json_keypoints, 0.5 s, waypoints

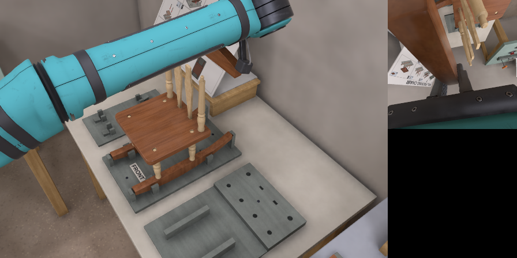R 859 -288 1073, 35 63 -69, -88 48 -1, 20. Base. Camera 235 -562 1514, 61 30 -73, 44 -90 0
{"arm": {"points": [817.1, -363.9, 1156.3, 876.5, -297.6, 1073.4, 841.5, -278.7, 1073.0]}, "base": [0.0, 0.0, 0.000]}

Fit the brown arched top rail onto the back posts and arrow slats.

{"arm": {"points": [783.4, -311.6, 1156.0, 836.7, -243.2, 1072.5, 819.6, -232.9, 1072.4]}, "base": [0.0, 0.1, 0.000]}
